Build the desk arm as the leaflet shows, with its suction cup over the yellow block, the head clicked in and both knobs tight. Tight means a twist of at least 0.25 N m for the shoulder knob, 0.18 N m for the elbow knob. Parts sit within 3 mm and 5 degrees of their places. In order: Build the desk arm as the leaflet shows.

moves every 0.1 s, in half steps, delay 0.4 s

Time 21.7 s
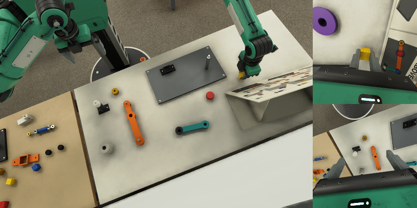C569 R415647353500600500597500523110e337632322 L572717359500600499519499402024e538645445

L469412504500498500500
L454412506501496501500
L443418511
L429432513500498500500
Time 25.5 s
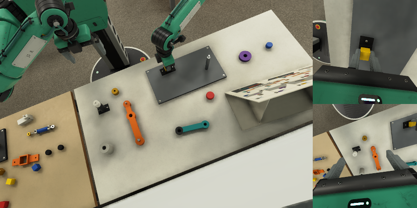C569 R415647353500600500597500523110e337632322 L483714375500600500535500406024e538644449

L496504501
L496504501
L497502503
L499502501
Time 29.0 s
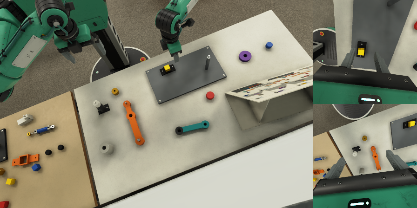C569 R415647353500600500597500523110e337632322 L497689378506600500529498404053e537642460

L594492515501510486500
L593498516501510486503
L594500515501510486500
L594500512501510486503
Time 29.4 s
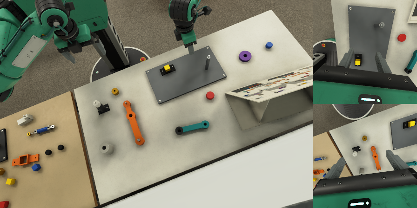C569 R415647353500600500597500523110e337632322 L515681380515599501521497402060e536642467

L597496509501510486500
Re501502499 L596494511502510487504e497508511
L596494510501510486500
L594494509501512486503
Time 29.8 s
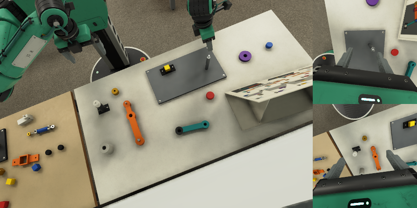C569 R415647353500600500597500523110e337632322 L536681383524597500514497401066e535643474

L593502510501512486500
L589510512501510486503
L577532511501510486500
L563554510501510486503
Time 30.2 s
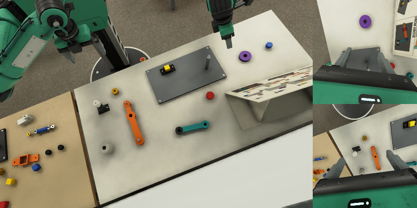C569 R415647353500600500597500523110e337632322 L556680385532595499506497400073e534644477

L544570506499510487500
L527580503499510487500
L515580502501510489500
L508572503502508490500e500504497
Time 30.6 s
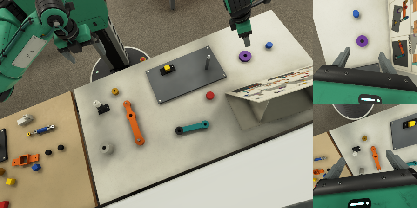C569 R415647353500600500597500523110e337632322 L574685387540592498498498400079e533643479

L503560503500506492500e500504494
L499552501e500502492
L497540500499502499500e502500490
L499534501
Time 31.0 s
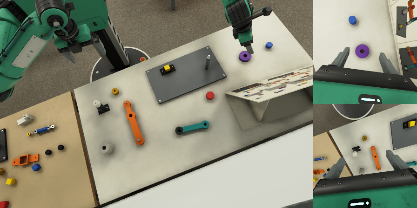C569 R415647353500600500597500523110e337632322 L580702388547588495491500400079e533643480

L499522501
L499510501
L497502500
hold
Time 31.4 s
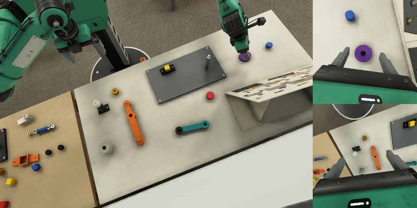C569 R415647353500600500597500523110e337632322 L581712387549587494489500401079e533644479

hold
hold
L501510504
L504522504
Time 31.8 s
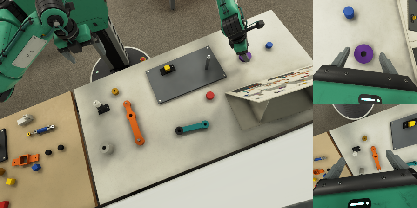C569 R415647353500600500597500523110e337632322 L581715387549587494489500401079e533644479

L504528504
L501526501
L499516501
hold
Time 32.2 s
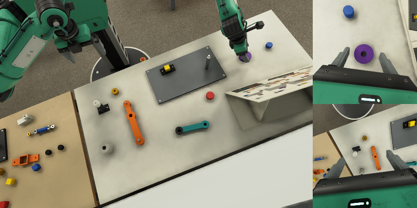C569 R415647353500600500597500523110e337632322 L581718388549587494489500401079e533644478

L497498503
L497498503500500500460
L499498501500500500460
L499496501499500499460
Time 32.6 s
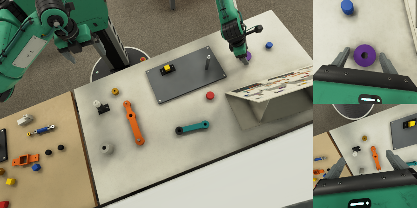C569 R415647353500600500597500523110e337632322 L582722388549587494489500401079e534644477

L499496501499500499490
L499496501500500500490
L499496501500500500490
hold
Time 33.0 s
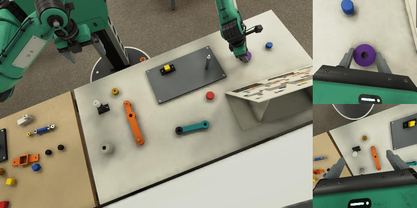C569 R415647353500600500597500523110e337632322 L582722388550587494489500401057e534644477

hold
hold
hold
L497490500
L497482500
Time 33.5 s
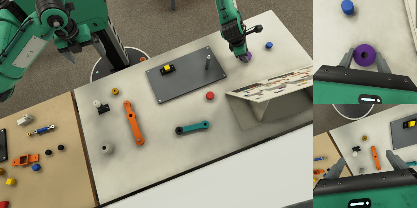C569 R415647353500600500597500523110e337632322 L582722388550587494489499401057e534644477

L497468500
L497454503
L497434503
L497420503
Re503498500 L497406500e497506508
L497402500
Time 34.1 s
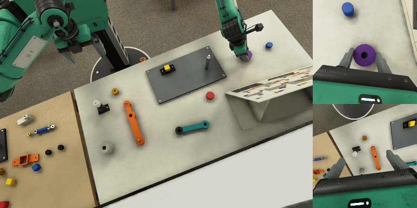C569 R415647353500600500597500523110e337632322 L582719388550587494489499401057e533644478

L492398497
L480408496
L458424489
L433446482
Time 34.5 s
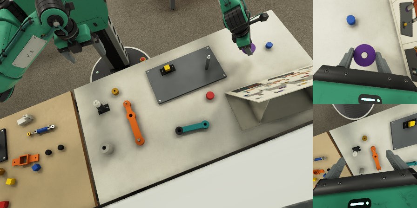C569 R415647353500600500597500523110e337632322 L582701388550587494488499401057e532644482

L415470477
L405488473
L404498474
L404498474
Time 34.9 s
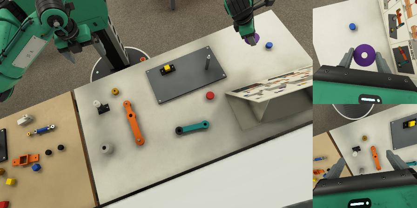C569 R415647353500600500597500523110e337632322 L576684386550587494489499401057e532644481

L405498473
L405498473
L409500474
L420504480
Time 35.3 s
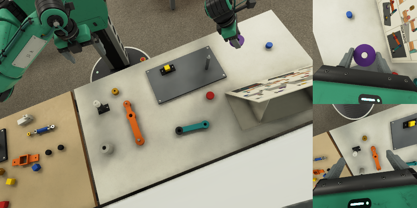C569 R415647353500600500597500523110e337632322 L557681380550586494489499401057e534643476

L447520489
L473534494
L490532501
L497518503
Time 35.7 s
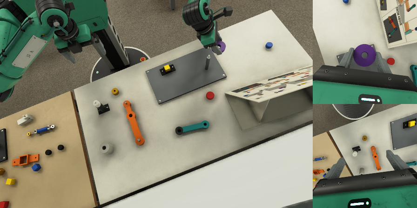C569 R415647353500600500597500523110e337632322 L540681375550586494489499401057e536642468

L497506503
hold
hold
L499498501
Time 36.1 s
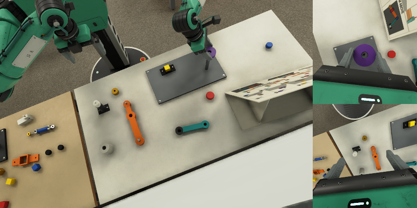C569 R415647353500600500597500523110e337632322 L533688374550587494489500401057e537643465

hold
hold
L499498501
L503500500
L506504500
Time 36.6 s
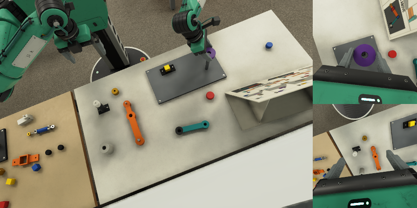C569 R415647353500600500597500523110e337632322 L533688374550587494489499401057e537643465

L501508501
L499510501
L499510501
L499510501
L496510501
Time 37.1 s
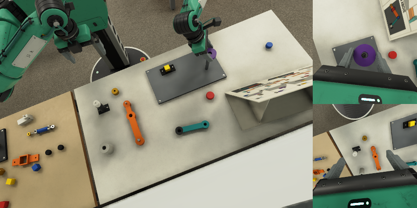C569 R415647353500600500597500523110e337632322 L534690373550587494489499401057e537643465

L497508500
L499508501
L499508501
L499508501
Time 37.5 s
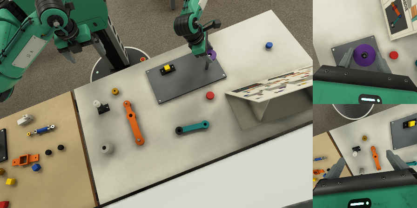C569 R415647353500600500597500523110e337632322 L534692373550587494489500401057e537643465

L501512501
L501514501
L501510501
L501510501
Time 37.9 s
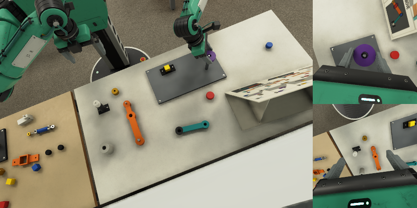C569 R415647353500600500597500523110e337632322 L533694373550587494489499401057e537643465

L500510500
L500512500
L501510501
L501510501
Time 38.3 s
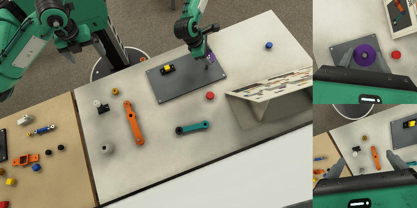C569 R415647353500600500597500523110e337632322 L533697373549587494488499401057e537644465

L501510501
L501510501
L501510501
L500510503
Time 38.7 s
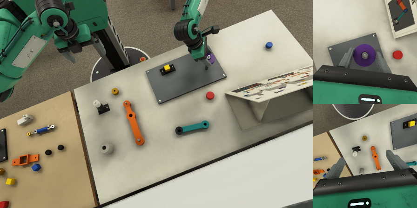C569 R415647353500600500597500523110e337632322 L533700373549587494489499401057e537644464

L500510503
L500510503
L500510503
L501510501
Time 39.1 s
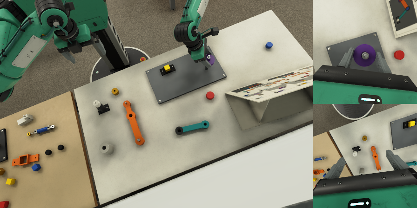C569 R415647353500600500597500523110e337632322 L533702373549587494489499401057e537644464

L501510501
L501510501
L501510501
L501510501
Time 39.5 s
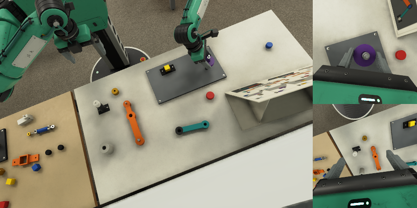C569 R415647353500600500597500523110e337632322 L533704373549587494488499401057e537644464

L501510501
L501510501
L501510501
L500510500
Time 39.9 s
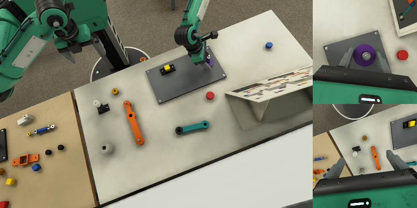C569 R415647353500600500597500523110e337632322 L533707373549587494489499401057e537644464

L500510500
L500510500
L500510500
L501510501
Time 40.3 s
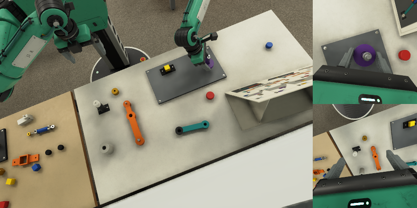C569 R415647353500600500597500523110e337632322 L533710373549587494488499401057e537645463

L500510503
L499510501
L499512501
L499510501
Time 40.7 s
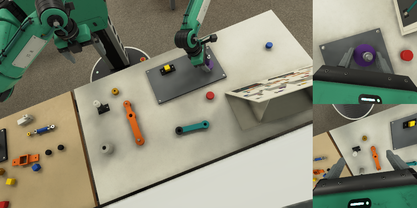C569 R415647353500600500597500523110e337632322 L533712373549587494489500401057e537645463

L499508501
L500508503
L500508503
L500510503
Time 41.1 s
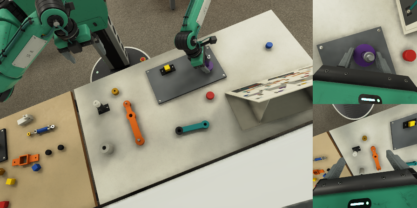C569 R415647353500600500597500523110e337632322 L533715373549587494489500401057e537645462

L500510500
L500506500
L501504501
L500504503
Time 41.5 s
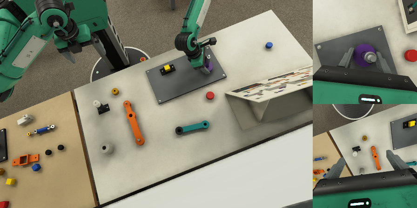C569 R415647353500600500597500523110e337632322 L533717373549587494489499401057e537646462

L500504503
L501504501
L501504501
L501506501
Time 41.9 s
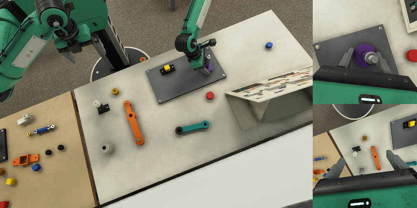C569 R415647353500600500597500523110e337632322 L533719373549587494489499401057e537646461

L501508501
L499498501
hold
hold
hold
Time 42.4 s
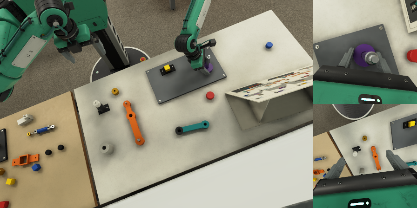C569 R415647353500600500597500523110e337632322 L533719373550587494489500401057e537646461

hold
hold
L501498501500500500516
hold
hold
